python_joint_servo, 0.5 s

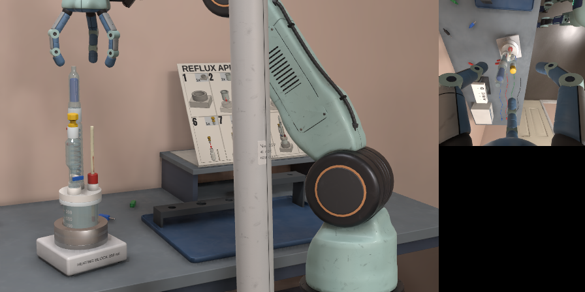R joints -36 24 47 -4 103 -118, 442 293 1305, 0 0 -100, -89 46 0, 92, tips 0 -54 147, 46 27 147, -47 27 147. Torso joints 289. Base. Camera -776 640 1403, 86 -46 -21, -46 -89 3
arm.servo_j([-0.621, 0.424, 0.818, -0.073, 1.805, -2.063])
arm.gripper.move(0.092)
arm.move_thumb(0.000, -0.054, 0.147)
arm.move_index(0.046, 0.027, 0.147)
arm.move_middle(-0.047, 0.027, 0.147)
torso.move(0.289)
base.move(0.000, 0.000, 0.000)

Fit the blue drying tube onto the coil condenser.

arm.servo_j([-0.528, 0.204, 1.134, -0.062, 1.704, -2.147])
arm.gripper.move(0.118)
arm.move_thumb(0.000, -0.069, 0.147)
arm.move_index(0.060, 0.034, 0.147)
arm.move_middle(-0.060, 0.034, 0.147)
